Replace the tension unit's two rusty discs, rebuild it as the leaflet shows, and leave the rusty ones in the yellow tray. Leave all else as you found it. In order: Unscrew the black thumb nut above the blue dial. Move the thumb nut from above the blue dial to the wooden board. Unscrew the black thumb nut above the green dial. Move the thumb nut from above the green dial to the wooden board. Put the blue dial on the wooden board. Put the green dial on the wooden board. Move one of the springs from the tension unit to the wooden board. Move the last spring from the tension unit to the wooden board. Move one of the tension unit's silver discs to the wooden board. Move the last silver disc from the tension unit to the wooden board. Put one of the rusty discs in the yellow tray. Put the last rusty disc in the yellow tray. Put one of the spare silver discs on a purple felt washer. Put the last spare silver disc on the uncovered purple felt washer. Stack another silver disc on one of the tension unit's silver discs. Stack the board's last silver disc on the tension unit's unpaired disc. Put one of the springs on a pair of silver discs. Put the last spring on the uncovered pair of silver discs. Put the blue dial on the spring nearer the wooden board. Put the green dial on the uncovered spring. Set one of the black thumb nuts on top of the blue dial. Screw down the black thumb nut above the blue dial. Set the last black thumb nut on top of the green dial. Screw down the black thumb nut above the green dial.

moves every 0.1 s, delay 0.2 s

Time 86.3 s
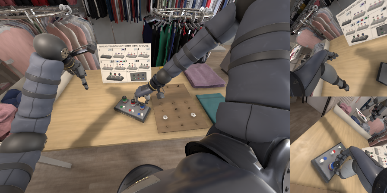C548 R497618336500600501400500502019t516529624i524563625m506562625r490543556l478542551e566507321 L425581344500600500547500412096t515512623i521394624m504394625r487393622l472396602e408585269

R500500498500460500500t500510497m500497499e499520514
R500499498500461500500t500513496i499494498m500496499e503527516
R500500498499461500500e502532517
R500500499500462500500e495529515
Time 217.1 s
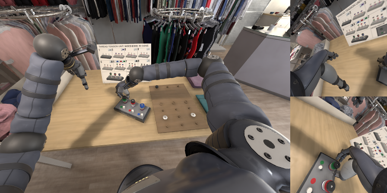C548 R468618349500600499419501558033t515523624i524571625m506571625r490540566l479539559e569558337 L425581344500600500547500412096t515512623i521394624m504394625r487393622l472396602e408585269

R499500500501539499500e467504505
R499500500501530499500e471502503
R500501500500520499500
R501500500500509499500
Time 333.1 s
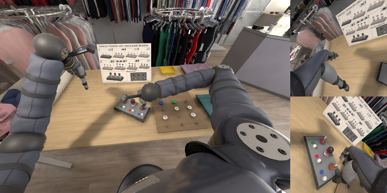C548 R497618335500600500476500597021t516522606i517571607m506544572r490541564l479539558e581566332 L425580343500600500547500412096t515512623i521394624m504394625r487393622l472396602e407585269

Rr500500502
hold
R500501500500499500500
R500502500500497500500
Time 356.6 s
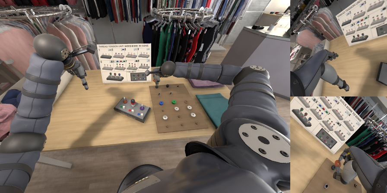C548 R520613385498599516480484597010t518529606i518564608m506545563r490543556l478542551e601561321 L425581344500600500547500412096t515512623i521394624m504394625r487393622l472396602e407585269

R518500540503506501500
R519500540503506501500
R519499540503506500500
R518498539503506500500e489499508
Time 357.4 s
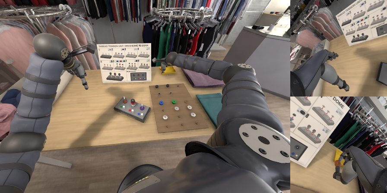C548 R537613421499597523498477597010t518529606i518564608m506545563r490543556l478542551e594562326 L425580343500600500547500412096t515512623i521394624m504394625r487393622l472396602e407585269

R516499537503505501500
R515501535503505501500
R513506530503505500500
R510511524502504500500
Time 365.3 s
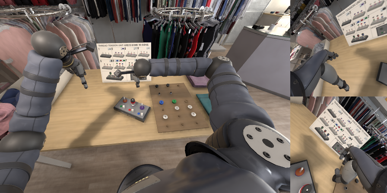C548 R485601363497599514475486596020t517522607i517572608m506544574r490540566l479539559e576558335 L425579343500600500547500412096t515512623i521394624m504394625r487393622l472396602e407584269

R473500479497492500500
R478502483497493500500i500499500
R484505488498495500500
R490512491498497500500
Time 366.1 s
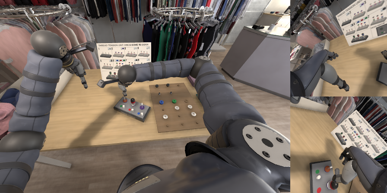C548 R468606349497600506457494590020t517522607i517571608m506544574r490540566l479539559e560560339 L425579343500600500547500412096t515512623i521394624m504394625r487393622l472396602e408584269

R501511500
R501507500
R500503500
hold
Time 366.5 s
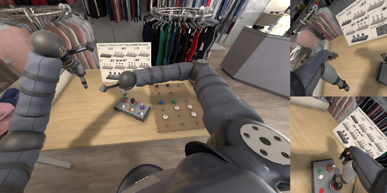C548 R468612349497600506457494590019t517523607i517571608m506544574r490540566l479539559e560563339 L425579343500600500547500412096t515512623i521394624m504394625r487393622l472396602e408584269

hold
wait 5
R500503500
R501506500i500499500e500499499
R501509500
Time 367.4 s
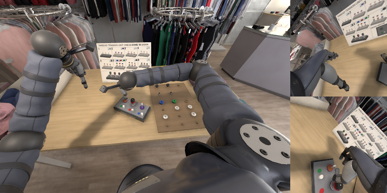C548 R468613349497600506457493590019t517523607i517571608m506544574r490540566l479539559e560564339 L425579343500600500547500412096t515512623i521394624m504394625r487393622l472396602e408584269

R501511500
R501513500
R501512500
R501513500
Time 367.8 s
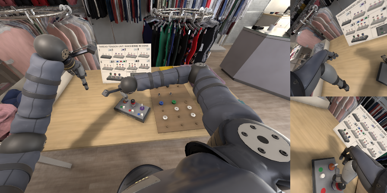C548 R468619349497600506457494590018t517523607i517570608m506544574r490540566l479539559e561567338 L425581344500600500547500412096t515512623i521394624m504394625r487393622l472396602e407585269

R501513500
R500513500
R500512500i500499500
R500510500t500501500
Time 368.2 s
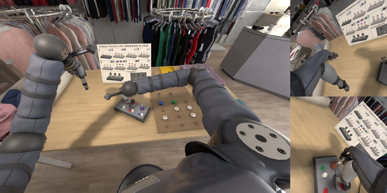C548 R469625349497600506457494590018t517523607i517570608m506544574r490540566l479539559e561570338 L425581343500600500547500412096t515512623i521394624m504394625r487393622l472396602e407585269

R500507499
R499505499
R499504499
R500504500t500502499i500497499m500500499r500500499
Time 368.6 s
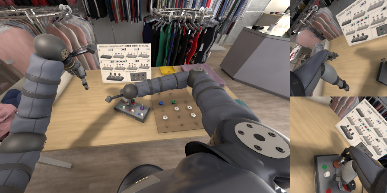C548 R469629349497600506457494590017t517524607i517569608m506544574r490540566l479539559e561572337 L425581343500600500547500412096t515512623i521394624m504394625r487393622l472396602e407585269

R501504500t500500499i500499500m499500500r500500499
Rt500502499i500497499m500500499
R500500500t501500500i500501500m500500501r500500501
hold
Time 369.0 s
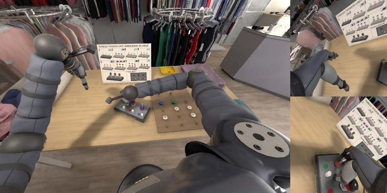C548 R469631349497600506457494590016t517525606i517568608m506544574r490540565l479539559e560573337 L425581343500600500547500412096t515512623i521394624m504394625r487393622l472396602e407585269

Rt500500501
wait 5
R500501501
hold
R500501500
hold
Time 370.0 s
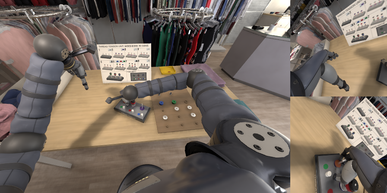C548 R468631349497600506457493590015t517526607i517568607m506544575r490540566l479539559e560574337 L425581343500600500547500412096t515512623i521394624m504394625r487393622l472396602e407585269

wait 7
Rt500501499
R500500501t500504499i500497499m500500498r500500498l500500499
Rt500501500i500499500m500500499r500500499l501500500
Rt500502500i500498500m500500499r500500499
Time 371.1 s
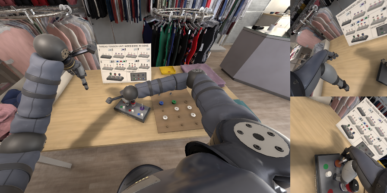C548 R468631349497600506457494590015t517526606i517568607m506544575r490540566l479539559e560574337 L425581343500600500547500412096t515512623i521394624m504394625r487393622l472396602e407585269

Rt501504499i501497499m500500497r500500497l500500498
Rt500501500i500498500m500500501r500500501l500500501
Rr500500501l500500501
Rt500502499i500498500m500500499r500500499l500500499
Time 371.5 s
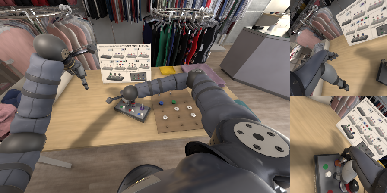C548 R468631349497600506457494590010t517530606i518565607m506544572r490540564l479539558e560574337 L425581343500600500547500412096t515512623i521394624m504394625r487393622l472396602e407585269

Rt501504499i501496499m500500497r500500497l501500497
Rm500500497r500500497
Rm500500497r500500497l501501497
Ri500498500m500500497r500500497
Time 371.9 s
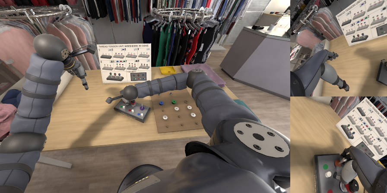C548 R468631350497600506457493590008t518530606i518563607m506543571r490540563l479539557e560574337 L425581343500600500547500412096t515512623i521394624m504394625r487393622l472396602e407585269

Rt500504498m500500497l500500498
Rm500500497r500501498l500501498
Rt500504498m500501498
hold
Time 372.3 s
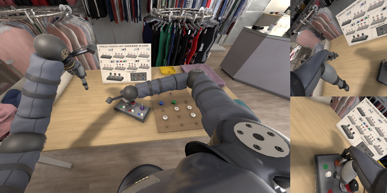C548 R468631350497600506457493590007t518531606i518562606m506544567r490540560l479540554e560574337 L425581344500600500547500412096t515512623i521394624m504394625r487393622l472396602e407585269

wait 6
Rt500503499
Rt500501500i500499500
Rt500499500i500501500
Rt500497500i500503500
Rt500495501i500505500
Rt500496501i500503500
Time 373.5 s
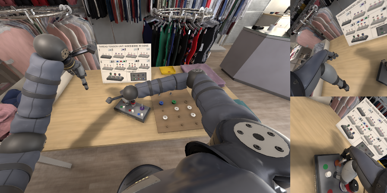C548 R468631350497600506457493590008t518530607i518562606m506544566r490541559l479541553e560574337 L425581344500600500547500412096t515512623i521394624m504394625r487393622l472396602e407585269

Rt500497500
Rm500500502r500500502l500500502
Ri499501501m500499505r500498503l500499504
Rt499500500m500500506r500498503
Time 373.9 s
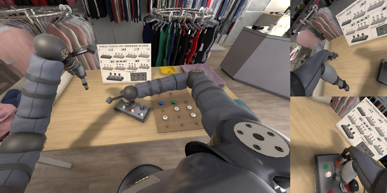C548 R468631350497600506457494590014t518526607i518566606m506544566r490541559l479541553e560574337 L425581343500600500547500412096t515512623i521394624m504394625r487393622l472396602e407585269

Ri499501501m500500505r500499503l500499504
R500500499499500499500m500500503
R500500499498500499500m500500502r500500502
hold
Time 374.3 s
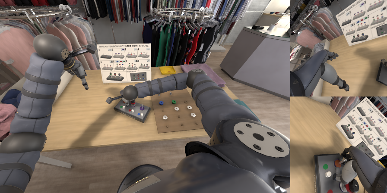C548 R468631349497600505457494590015t517526607i517567607m506544572r490539563l479539558e560574337 L425581343500600500547500412096t515512623i521394624m504394625r487393622l472396602e407585269

Rm500500501r500501501
Rr500501501
hold
hold
Rr500500501
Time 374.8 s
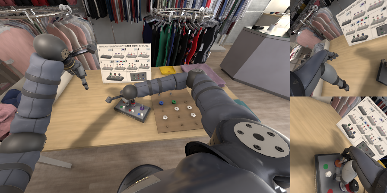C548 R468631349498600504457496590015t517526607i517567607m506544574r490540566l479539559e560574337 L425581343500600500547500412096t515512623i521394624m504394625r487393622l472396602e407585269

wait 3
R499500500
R499501500t500503500i500497500
Rt500503499i500498499m500500499r500500499
Rt501505498i501496498m500500497r500500497l500500498
Rt501504498i501496498l501500497
Ri500497499m500500497r500500497
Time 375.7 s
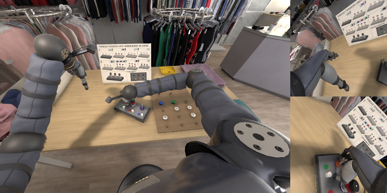C548 R468632349498600504457496590012t517528606i517566607m506544574r490540566l479539559e560574337 L425581343500600500547500412096t515512623i521394624m504394625r487393622l472396602e408585269

Ri500498501m500500497r500500497l501501498
Rt500503500m500500497r500500497l500500498
Rm500500497r500500497l500500498
Rt500503499i500498500m500500497r500501498l500500498
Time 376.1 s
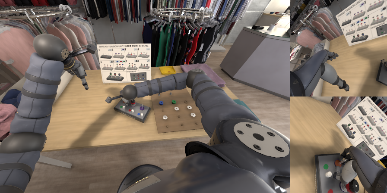C548 R468631349498600504457495590009t518529605i518564606m506544570r490540562l479540556e560574337 L425581344500600500547500412096t515512623i521394624m504394625r487393622l472396602e407585269

hold
Rl500501499
Rr499501499
hold
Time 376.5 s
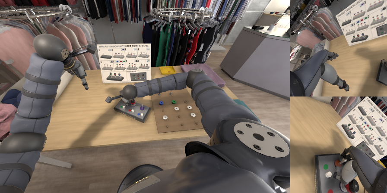C548 R468631349498600504457495590009t517530606i518563606m506544566r491541559l479540553e560574337 L425581344500600500547500412096t515512623i521394624m504394625r487393622l472396602e407585269

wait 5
Ri500499500
Rt500501499
Rt500499500i500501500
Rt500497500i500502500
Rt500496500i500503500
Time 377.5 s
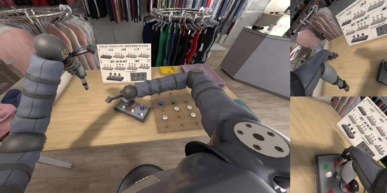C548 R468631349498600504457495590008t517530606i518563606m506544566r490541558l479541553e560574337 L425581344500600500547500412096t515512623i521394624m504394625r487393622l472396602e407585269

hold
hold
Ri500501500
Ri499501500
R500500500499500499500m500500501r500500501l500500501e499496501
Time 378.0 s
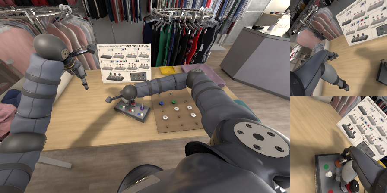C548 R468632349498600504457496590014t517526606i518566606m506544566r490541558l479541553e560574337 L425581343500600500547500412096t515512623i521394624m504394625r487393622l472396602e407585269

R501500501498500499500i500500501m500500504r500499504l500500502e499495501
Ri500500501m500500505r500499504l500500503
R501500500499500500500i500501501m500500505r500499504l500500503
hold
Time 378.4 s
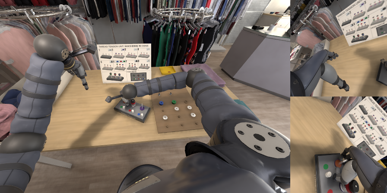C548 R468632349499600502457497590014t517526606i517567607m506544568r490541561l478541554e560573337 L425581344500600500547500412096t515512623i521394624m504394625r487393622l472396602e408585269

Rm500500502r500500502
Rl500499501
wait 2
Ri500500501l501499501
Ri499500501
Rt500502500i499498501m500500501r500500502l501500502
Ri500499500r500500501l500500501
Rt500504499i500496499m500500499r500500499l500500499
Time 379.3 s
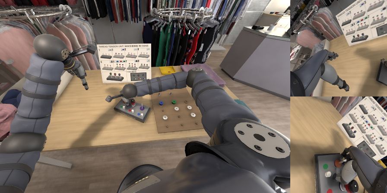C548 R469632349499600502457498590015t517526606i517568608m506544573r490540565l479539558e560573337 L425581343500600500547500412096t515512623i521394624m504394625r487393622l472396602e407585269

R500501499t500505498i501496498m500500497r500500497l500500497
Rt500504499m500500497r500500497
Rm500500497r500500497l501501497
Ri500496499m500500497r500500497
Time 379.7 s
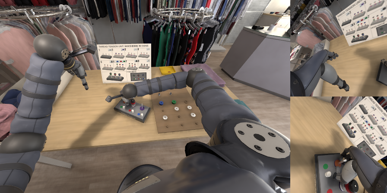C548 R469632349499600502457498590011t517529606i518566607m506544571r490540564l479539557e560573337 L425581343500600500547500412096t515512623i521394624m504394625r487393622l472396602e407585269

R499501500m500500497r500500497l500501498
Rt501503499m500500497r500500497l500500498
hold
Rt501504499m500500497r500501497l500501498
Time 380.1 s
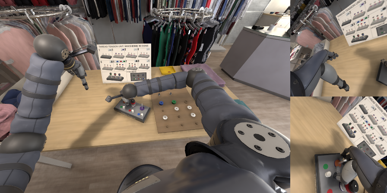C548 R468632349499600502457498590011t517529606i517566607m506544568r490540560l479540554e560573337 L425581344500600500547500412096t515512623i521394624m504394625r487393622l472396602e407585269

hold
hold
Ri501495499m500501498r500501499l500501499
hold
hold
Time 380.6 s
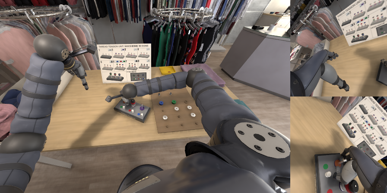C548 R468632349499600502457498590011t517529606i517566607m506544564r490541557l478542552e560573337 L425581343500600500547500412096t515512623i521394624m504394625r487393622l472396602e407585269

Rr500501499
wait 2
R500500500
R500499500
R500497500
R500496499
R500495499
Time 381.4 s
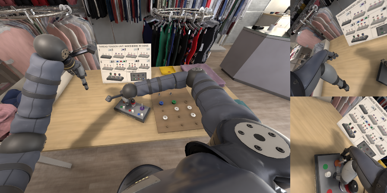C548 R469631349499600502457498590011t518529606i518565608m506545563r490542556l478542551e560572337 L425581343500600500547500412096t515512623i521394624m504394625r487393622l472396602e408585269

R500494500
R500493500
R501494500
R501495500
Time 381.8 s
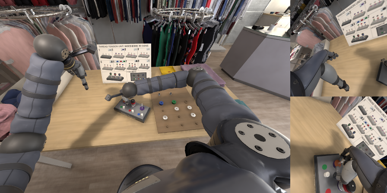C548 R469629349499600501457498590011t518529606i518565608m506545563r490542556l478542551e560572337 L425581343500600500547500412096t515512623i521394624m504394625r487393622l472396602e407585269

R500496500
R500497500
R500499500
hold
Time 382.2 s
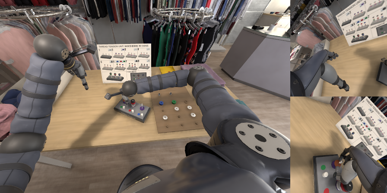C548 R469627350499600502457498590011t518529606i518565608m506545563r490542556l478542551e560571338 L425581343500600500547500412096t515512623i521394624m504394625r487393622l472396602e407585269

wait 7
R499498500
R499496499
R499495499
R500495499
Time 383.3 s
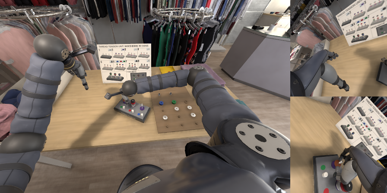C548 R469627350499600502457498590011t518529606i518565608m506545563r490542556l478542551e560570338 L425581343500600500547500412096t515512623i521394624m504394625r487393622l472396602e407585269

R501494500
R500494500
R499496500
R499498500
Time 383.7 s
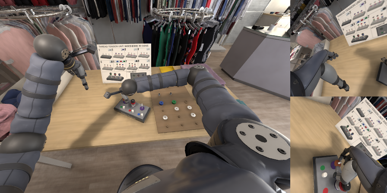C548 R469625349499600502457498590011t518529606i518565608m506545563r490542556l478542551e561570338 L425581343500600500547500412096t515512623i521394624m504394625r487393622l472396602e407585269

hold
hold
hold
hold
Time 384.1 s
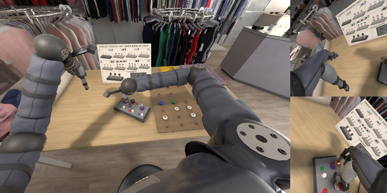C548 R468624349499600502457498590011t518529606i518565608m506545563r490542556l478542551e560569338 L425581343500600500547500412096t515512623i521394624m504394625r487393622l472396602e407585269

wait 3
R500498500
R501496500
R501495500
R500494500
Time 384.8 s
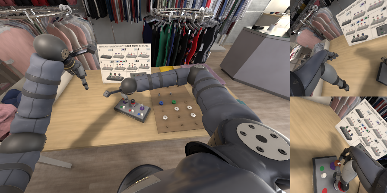C548 R468623350499600502457498590011t518529606i518565608m506545563r490542556l478542551e560569338 L425581343500600500547500412096t515512623i521394624m504394625r487393622l472396602e407585269

R500493499
R500493499
R500494500
R500495500
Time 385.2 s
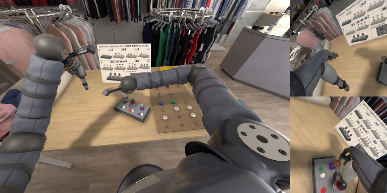C548 R469620349499600502457498590011t518529606i518565608m506545563r490542556l478542551e561568338 L425581343500600500547500412096t515512623i521394624m504394625r487393622l472396602e407585269

R500497500
hold
hold
hold
